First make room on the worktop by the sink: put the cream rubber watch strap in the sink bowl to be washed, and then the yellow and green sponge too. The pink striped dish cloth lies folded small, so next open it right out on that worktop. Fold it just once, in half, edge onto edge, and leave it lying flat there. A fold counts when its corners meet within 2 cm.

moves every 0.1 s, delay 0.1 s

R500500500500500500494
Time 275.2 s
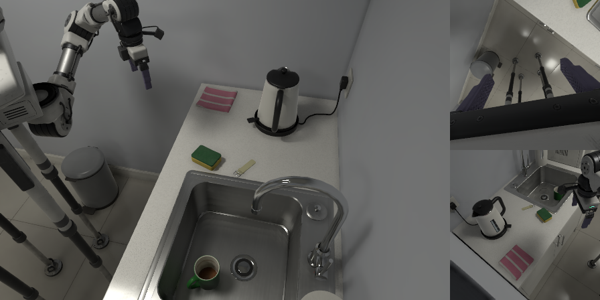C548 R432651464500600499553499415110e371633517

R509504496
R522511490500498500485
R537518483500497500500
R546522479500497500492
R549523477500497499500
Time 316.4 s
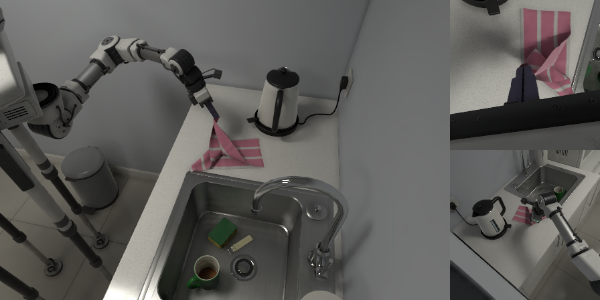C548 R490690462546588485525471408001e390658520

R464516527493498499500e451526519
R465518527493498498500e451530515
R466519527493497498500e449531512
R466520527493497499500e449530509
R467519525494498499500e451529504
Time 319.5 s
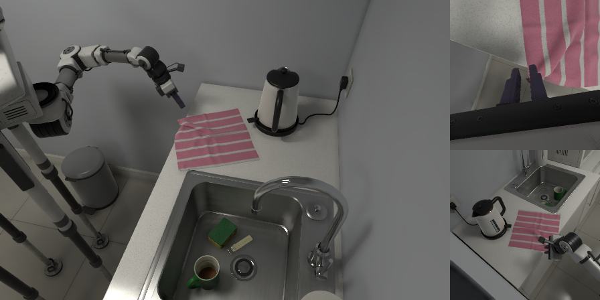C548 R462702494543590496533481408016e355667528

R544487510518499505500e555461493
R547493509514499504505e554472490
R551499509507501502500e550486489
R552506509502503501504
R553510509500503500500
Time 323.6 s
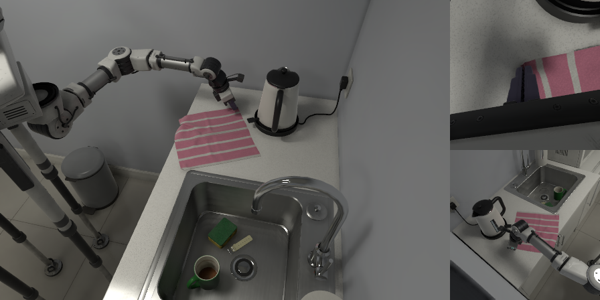C548 R512716502539591511527500404002e401667516

R500497500
R500495500
hold
hold
hold
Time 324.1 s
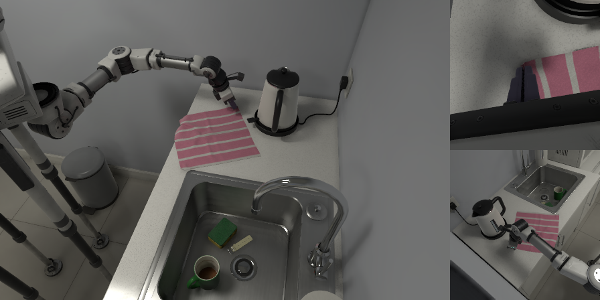C548 R512715502539591511527500404002e401666516

hold
R511499503500502500500
R522499505500503500500
R528499506500504500500
R525500505500504500500
R515499504e511499492
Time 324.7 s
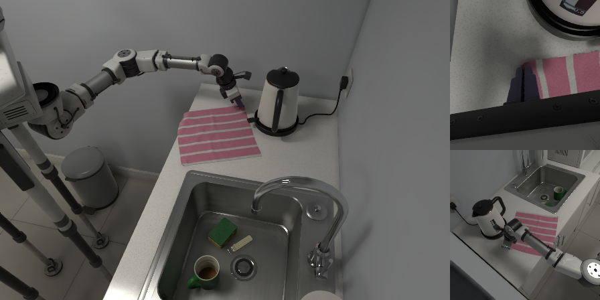C548 R521714504539592509522500403002e409668512

hold
hold
hold
hold
hold
R491492490
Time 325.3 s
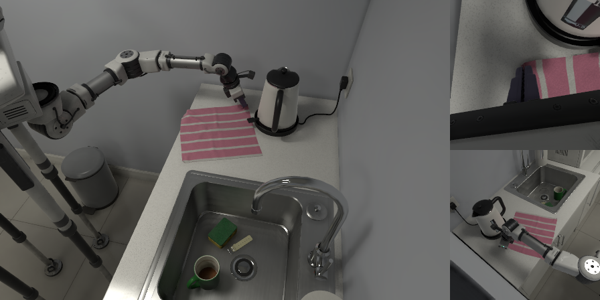C548 R522714505540591509522500402002e410667511

R482484480
R477477471e487483507
R478476467500500502500
R481476462499501503500
R486477460500501503500
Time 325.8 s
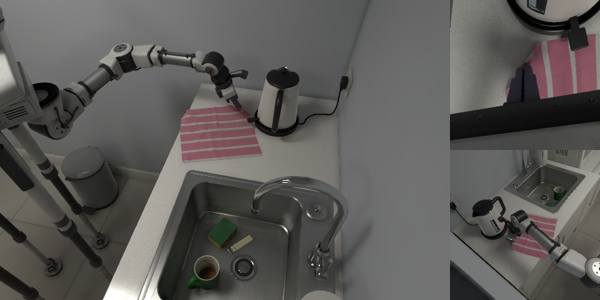C548 R513704491538592509522500402002e405660513

R492479459505501504500
R498481458511502505500e522473478
R505484458515503505500e529470469
R511486460517503505500
R518490462517503504500
